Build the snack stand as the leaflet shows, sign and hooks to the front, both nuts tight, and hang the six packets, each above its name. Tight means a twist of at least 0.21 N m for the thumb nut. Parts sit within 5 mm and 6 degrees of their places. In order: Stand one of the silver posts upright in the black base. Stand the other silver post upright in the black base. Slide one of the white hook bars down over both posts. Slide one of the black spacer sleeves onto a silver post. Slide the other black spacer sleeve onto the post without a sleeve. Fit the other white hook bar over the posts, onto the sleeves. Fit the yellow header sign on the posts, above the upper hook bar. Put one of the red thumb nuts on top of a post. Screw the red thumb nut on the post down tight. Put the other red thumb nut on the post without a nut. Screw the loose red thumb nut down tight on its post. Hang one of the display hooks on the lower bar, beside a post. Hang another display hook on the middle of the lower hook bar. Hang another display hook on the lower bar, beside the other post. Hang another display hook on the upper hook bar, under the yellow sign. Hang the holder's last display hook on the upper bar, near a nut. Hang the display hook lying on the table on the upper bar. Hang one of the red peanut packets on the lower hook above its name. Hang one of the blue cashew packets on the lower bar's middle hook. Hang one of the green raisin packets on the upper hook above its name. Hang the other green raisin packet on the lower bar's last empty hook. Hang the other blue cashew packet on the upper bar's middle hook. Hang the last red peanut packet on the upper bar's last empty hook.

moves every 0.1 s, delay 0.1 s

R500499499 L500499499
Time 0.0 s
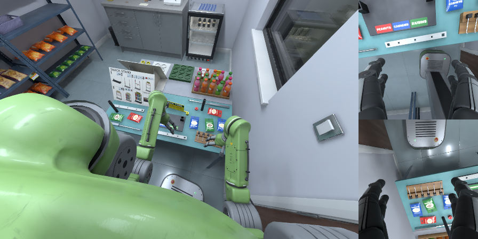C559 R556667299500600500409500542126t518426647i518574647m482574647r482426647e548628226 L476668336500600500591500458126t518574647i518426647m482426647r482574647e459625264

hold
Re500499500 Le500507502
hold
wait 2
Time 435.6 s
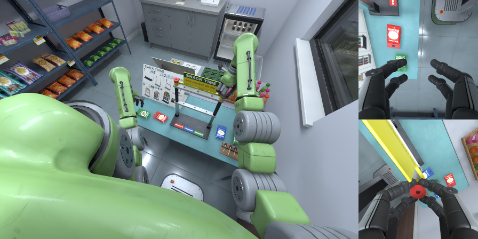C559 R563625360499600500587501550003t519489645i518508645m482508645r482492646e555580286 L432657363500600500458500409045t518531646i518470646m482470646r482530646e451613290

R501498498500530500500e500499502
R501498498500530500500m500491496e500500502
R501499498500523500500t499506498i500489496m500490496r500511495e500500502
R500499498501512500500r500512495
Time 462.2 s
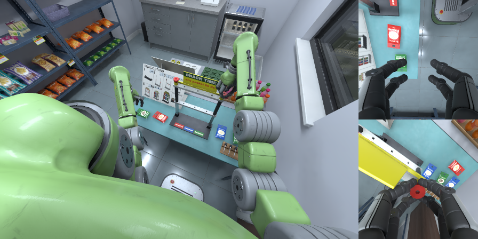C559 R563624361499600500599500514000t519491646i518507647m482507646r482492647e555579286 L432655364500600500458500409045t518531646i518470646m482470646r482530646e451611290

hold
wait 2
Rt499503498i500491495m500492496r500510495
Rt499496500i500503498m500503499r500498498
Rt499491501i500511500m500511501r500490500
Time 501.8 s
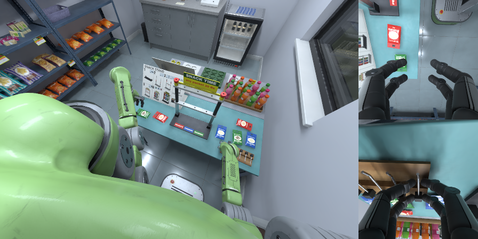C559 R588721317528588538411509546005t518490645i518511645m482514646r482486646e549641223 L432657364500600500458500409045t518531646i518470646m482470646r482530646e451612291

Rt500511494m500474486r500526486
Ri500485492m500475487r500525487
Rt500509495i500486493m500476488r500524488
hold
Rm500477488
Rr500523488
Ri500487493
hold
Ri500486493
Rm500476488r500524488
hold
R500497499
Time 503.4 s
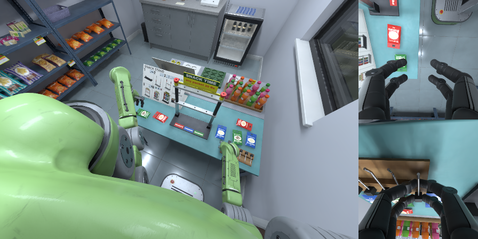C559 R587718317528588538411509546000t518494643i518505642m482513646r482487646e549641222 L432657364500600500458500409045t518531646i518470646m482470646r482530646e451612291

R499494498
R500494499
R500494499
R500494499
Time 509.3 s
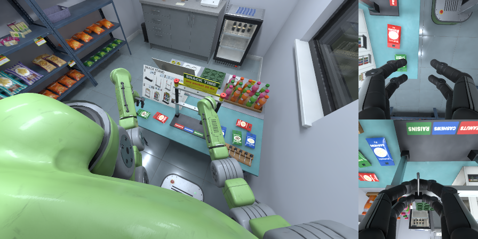C559 R549676363521589539409503542000t518494643i518505642m482513646r482487646e544625262 L432658364500600500458500409045t518531646i518470646m482470646r482530646e451613291

hold
R500500499
hold
hold
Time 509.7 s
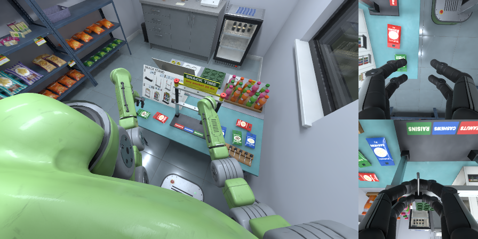C559 R549676363521590539409503542000t518494643i518505642m482513646r482487646e544625261 L432658364500600500458500409045t518531646i518470646m482470646r482530646e451612290

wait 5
R501501498
R501502499
R501502499
hold
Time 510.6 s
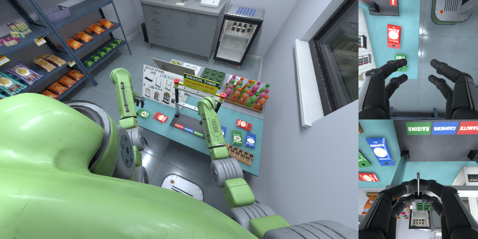C559 R549676363521590539409503542000t518494643i518505642m482513646r482487646e544625261 L432658364500600500458500409045t518531646i518470646m482470646r482530646e452613291

R501503499
hold
hold
R501504498
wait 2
R501502499t500508496i500488494m500478490r500522490
R502500498t500501499i500497498m500488495r500512495
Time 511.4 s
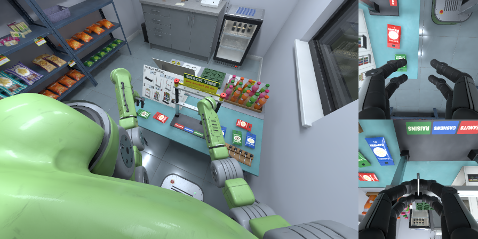C559 R549676364521589540409503542000t518494643i518505642m482513645r482487645e544625262 L433658364500600500458500409045t518531646i518470646m482470646r482530646e452613291

R501496497t500491503i500509503m500500499r500499500
R500491494t500488503i500514504m500505501r500494501
R498485491m500506501r500494501
R496482488t500494501r500494501
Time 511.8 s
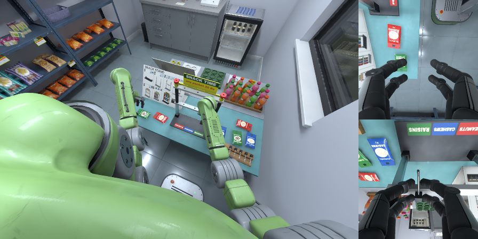C559 R548674362521590539409503542014t518485646i518514645m482516646r482484646e544625260 L432658364500600500458500409045t518531646i518470646m482470646r482530646e451612290

R495482487m500502500r500498500
R495485488
R496489491
R498492494
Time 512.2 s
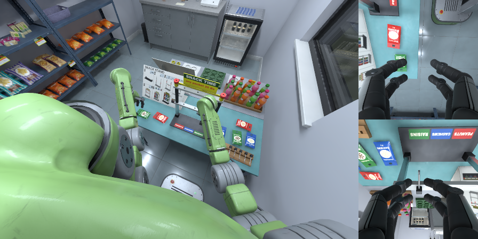C559 R546667358521590539409503542022t518481647i518519646m482519646r482481646e543624257 L432658364500600500458500409045t518531646i518470646m482470646r482530646e451612291

R500495497
hold
hold
hold
hold
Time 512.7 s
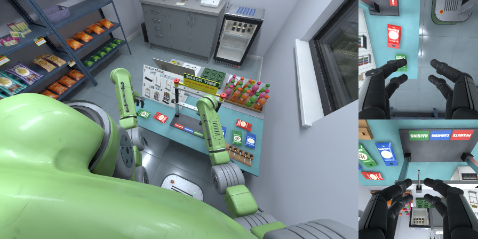C559 R546666356521590539409503542022t518481647i518519646m482519646r482481646e543624256 L432658364500600500458500409045t518531646i518470646m482470646r482530646e451612290

hold
R501499498
hold
R501500498
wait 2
R502499489
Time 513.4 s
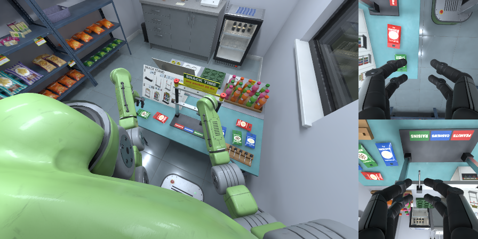C559 R546666356521590539409503542022t518481647i518519646m482519646r482481646e543624256 L432658364500600500458500409045t518531646i518470646m482470646r482530646e451612290

R505500479
R509503469
R513506464
R519512466499501500500
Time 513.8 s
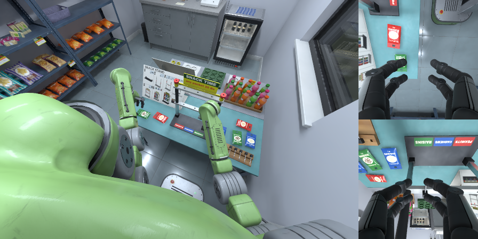C559 R548667347521590539409503542022t518481647i518519646m482519646r482481646e544626249 L433658364500600500458500409045t518531646i518470646m482470646r482530646e452612290

R525516471499501499500
R529521475499501499500
R530524478499501499500
R531525480499502499500
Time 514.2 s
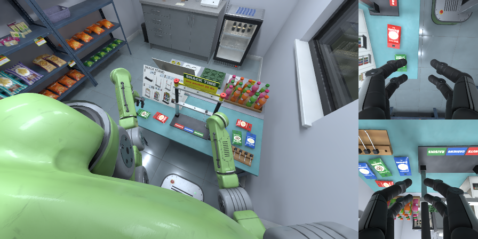C559 R558674335522590538410504543022t518481647i518519646m482519646r482481646e547631236 L432658364500600500458500409045t518531646i518470646m482470646r482530646e451613291

R532523481500502498500
R532524479
R531523479500501498500
R531524479
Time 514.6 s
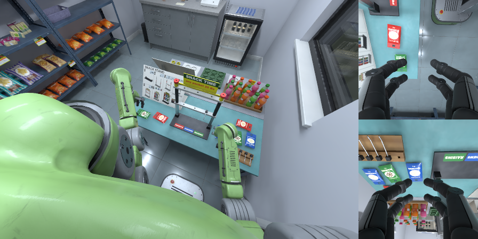C559 R571685327524590537411506545022t518481647i518519646m482519646r482481646e549634228 L432658364500600500458500409045t518531646i518470646m482470646r482530646e451612291

R531524481499501499500
R528527483499502499500
R525531484
R522534487
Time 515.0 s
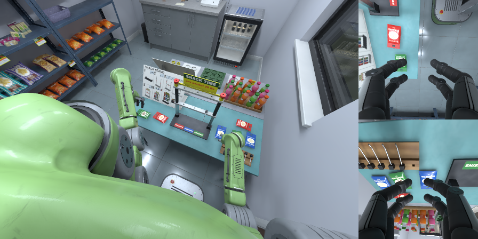C559 R583696319526590535412507546022t518481647i518519646m482519646r482481646e548636223 L432658364500600500458500409045t518531646i518470646m482470646r482530646e451613291

R520536490
R517534491
R514531491
R510523493
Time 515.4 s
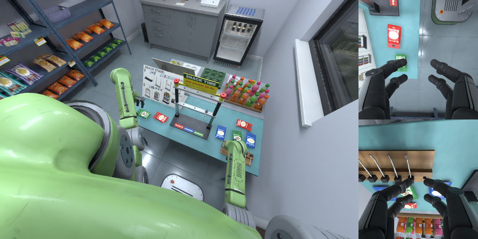C559 R591711315526590535412507546022t518481647i518519646m482519646r482481646e548638222 L432658364500600500458500409045t518531646i518470646m482470646r482530646e451613291

R507516495
R503508497500500499500
R501502498
hold
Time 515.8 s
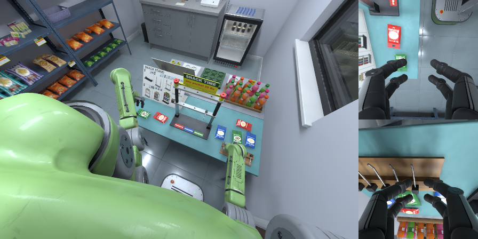C559 R594717313527590535412508546022t518481647i518519646m482519646r482481646e549639222 L432658364500600500458500409045t518531646i518470646m482470646r482530646e451613291

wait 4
R500500500
hold
hold
hold
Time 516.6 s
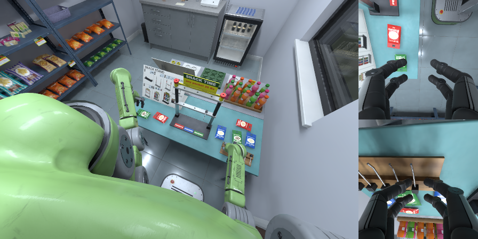C559 R594717314527590535412508546022t518481647i518519646m482519646r482481646e549639222 L432658364500600500458500409045t518531646i518470646m482470646r482530646e451612291

R501500499
R502502499
R503504499
R503505499
R503506499
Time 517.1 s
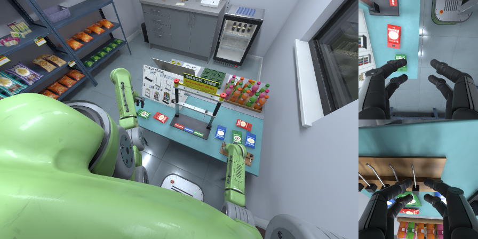C559 R595718314527590535412508546022t518481647i518519646m482519646r482481646e549639223 L432658364500600500458500409045t518531646i518470646m482470646r482530646e451613291

R503506499501499500500
R502505499
R502505498
R502505498
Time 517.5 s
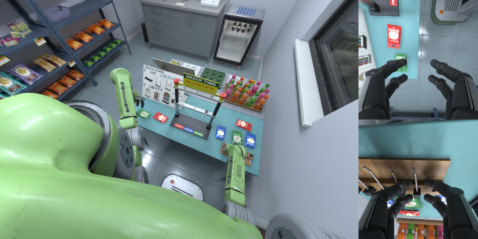C559 R596720314526590536411508546022t518481647i518519646m482519646r482481646e549640224 L432658364500600500458500409045t518531646i518470646m482470646r482530646e451613291

R501505499
R500503499
R500503498
hold
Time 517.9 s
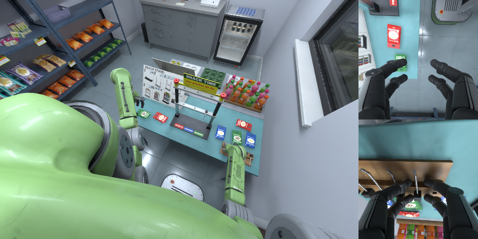C559 R596722314527589536411508546022t518481647i518519646m482519646r482482646e550640224 L432658364500600500458500409045t518531646i518470646m482470646r482530646e451613291

Rr500498501
hold
Rr500497501
Rr500497501
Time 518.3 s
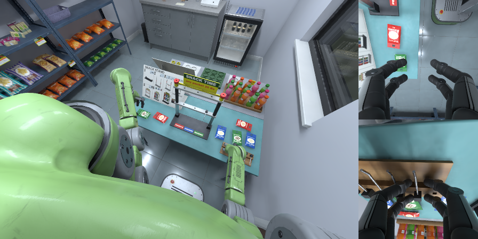C559 R596722314527589536411508546022t518481647i518519646m482519646r482483646e550640224 L433658364500600500458500409045t518531646i518470646m482470646r482530646e451613291

Rr500496501
Rr500496502
hold
R501501498t500505500i500496500m500496500r500503501
R502501498r500505500
Rt500505500i500496500m500496500r500506500
R501500499t500504500i500496500m500496500
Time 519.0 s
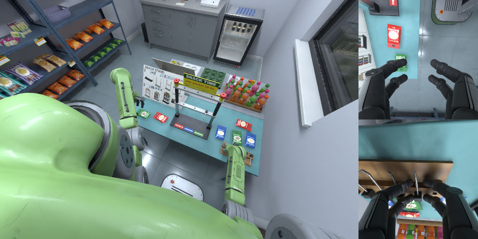C559 R596722313527589536411508546016t518484647i518516646m482517646r482485647e550640224 L433658364500600500458500409045t518531646i518470646m482470646r482530646e451613291

Rt500501500i500499500m500498500r500503499
Rt500507497i500490496m500489496r500512495
Rt500513493i500481491m500479490r500522489
Rt500515492i500478488m500474487r500526486
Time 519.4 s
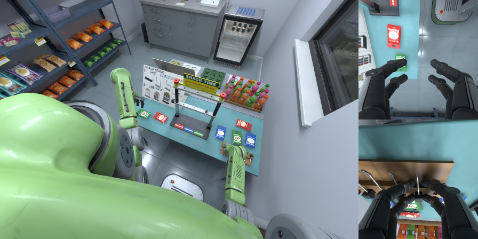C559 R596722313527590536411508546008t518489646i518512646m482515647r482487647e550640224 L432658364500600500458500409045t518531646i518470646m482470646r482530646e451613291

Rt500510495i500485492m500476488r500525487
Rm500476488
Rt500510495i500485492m500475487r500526486
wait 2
Rm500475488r500525487
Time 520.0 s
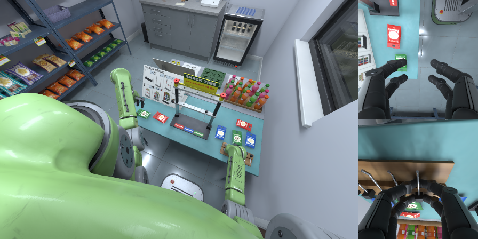C559 R596722313527590536411508546000t518494643i518505642m482514646r482488646e550640224 L432658364500600500458500409045t518531646i518470646m482470646r482530646e451612291

Ri500486493
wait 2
R500499499
R501497499t500509495m500476488
R501495498
R500494498
R500494499
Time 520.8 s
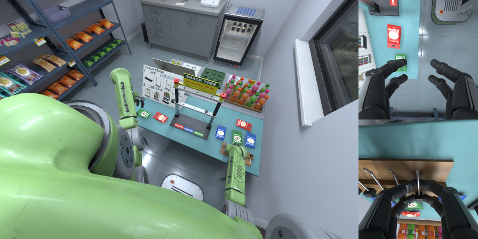C559 R597721313526590536411508546000t518494643i518505642m482514646r482488646e550640224 L432658364500600500458500409045t518531646i518470646m482470646r482530646e451612291

R500494499
R500494500m500475488
R500494500
R500493500
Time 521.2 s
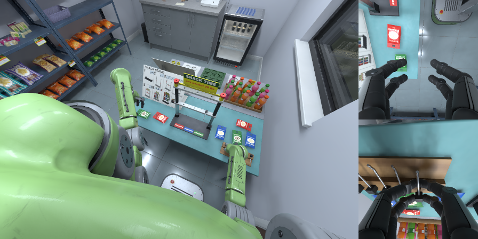C559 R597719313527590536411508546000t518494643i518505642m482514646r482488646e549640223 L432658364500600500458500409045t518531646i518470646m482470646r482530646e451612291

R500493499
R500494499
R500495499
R500496499
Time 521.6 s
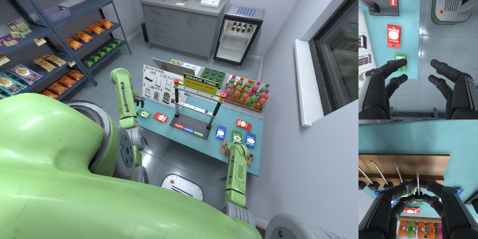C559 R596716313527590536411508546000t518494643i518505642m482514646r482488646e549639223 L432658364500600500458500409045t518531646i518470646m482470646r482530646e451612291

R500497499
hold
hold
hold
R495491501
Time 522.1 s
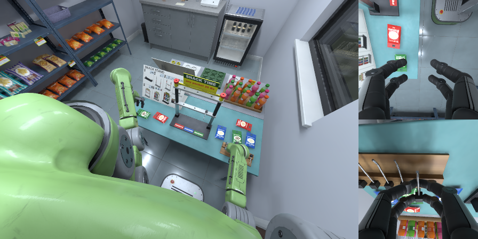C559 R596715313526590536411508546000t518494643i518505642m482514646r482488646e549639223 L432658364500600500458500409045t518531646i518470646m482470646r482530646e451613291

R488482504500500501500
R482473506500500502500
R477469507499500502500
R475466509499500503500
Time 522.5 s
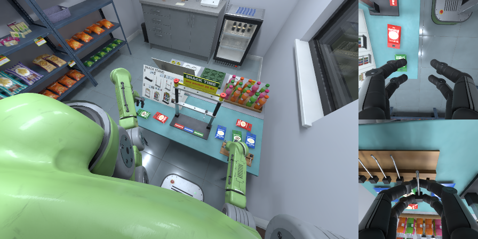C559 R592709315526590536411507546000t518494643i518505642m482514646r482488646e548638221 L432658364500600500458500409045t518531646i518470646m482470646r482530646e451612291

R475465510
R475464510500499503500
R474464509500499503500
R473464509499500503500
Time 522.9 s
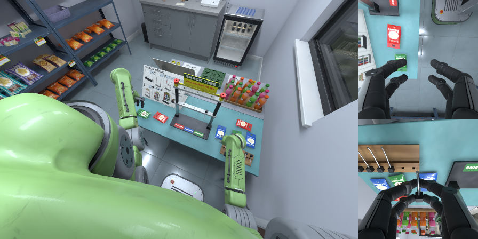C559 R582694319523591535411505546000t518494643i518505642m482514646r482488646e548635222 L432658364500600500458500409045t518531646i518470646m482470646r482530646e451613291

R472465511499500502500
R471468515
R471473518500500502500
R471476520
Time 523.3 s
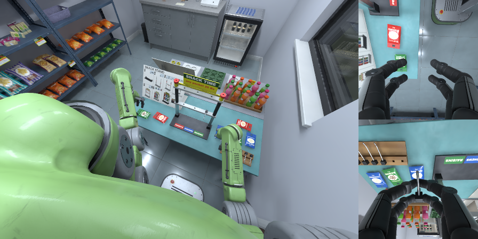C559 R570680325521591535411503545000t518494643i518505642m482514646r482488646e549632226 L432658364500600500458500409045t518531646i518470646m482470646r482530646e451613291

R470478519
R470479519
R470480520
R469482521e492493529
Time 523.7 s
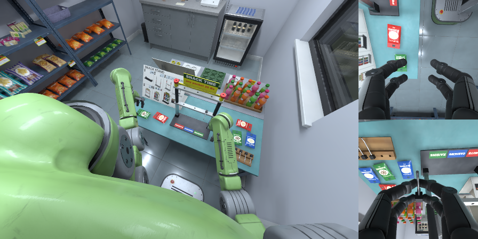C559 R557671334520592535411502546000t518494643i518505642m482514646r482488646e547629236 L432658364500600500458500409045t518531646i518470646m482470646r482530646e451613291

R469483523e490493530
R470489524
R470494526
R470500527
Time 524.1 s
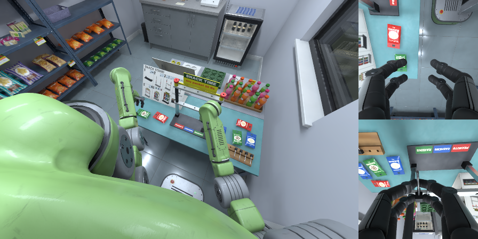C559 R545664344520592535411502546000t518494643i518505642m482514646r482488646e544625248 L432657364500600500458500409045t518531646i518470646m482470646r482530646e451612291

R470503529
R475506532
R480507533
R487508532
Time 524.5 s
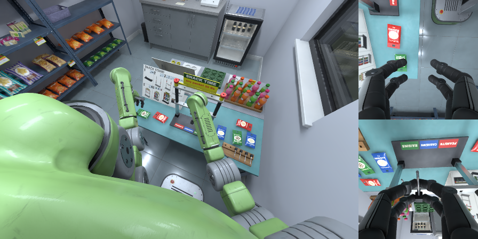C559 R533665357520592534411502546000t518494643i518505642m482514646r482488646e538620261 L433658364500600500458500409045t518531646i518470646m482470646r482530646e452612290

R491509528
R496507521
R499504514
R500501506
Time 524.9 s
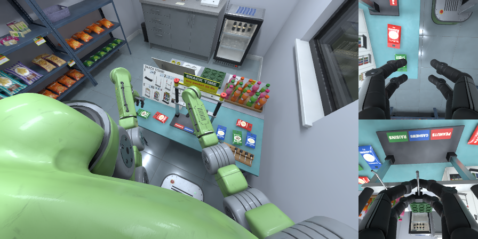C559 R528669370520592534411502546000t518494643i518505642m482514646r482488646e535614273 L433658364500600500458500409045t518531646i518470646m482470646r482530646e452612290

hold
hold
R501500499500499500500
hold
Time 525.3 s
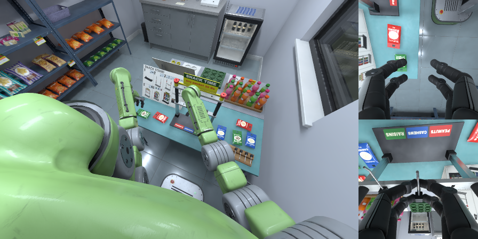C559 R528669372519592535411502546000t518494643i518505642m482514646r482488646e535614274 L433657364500600500458500409045t518531646i518470646m482470646r482530646e452612290

hold
hold
hold
hold
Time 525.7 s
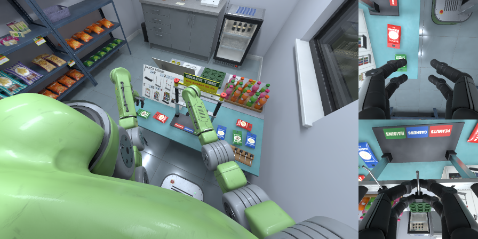C559 R528670372519592534411502545000t518494643i518505642m482514646r482488646e535613275 L433658364500600500458500409045t518531646i518470646m482470646r482530646e452612290

hold
R501499497
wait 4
R501499500
R501500501
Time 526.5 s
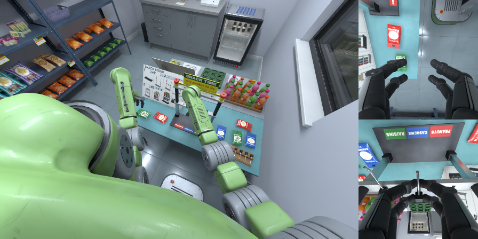C559 R528670372519592534411502545000t518494643i518505642m482514646r482488646e535614274 L433658364500600500458500409045t518531646i518470646m482470646r482530646e452612290

R502501502
R502502501
R501502500
R500503499
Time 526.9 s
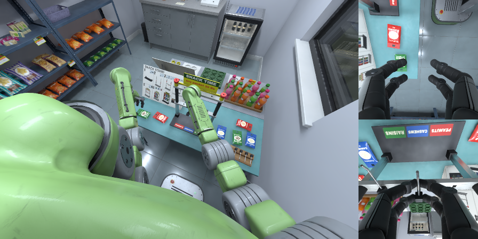C559 R529670373519592534411502545000t518494643i518505642m482514646r482488646e535613275 L433658364500600500458500409045t518531646i518470646m482470646r482530646e452612290

R500503498
R500502498
R501503498
R501503499
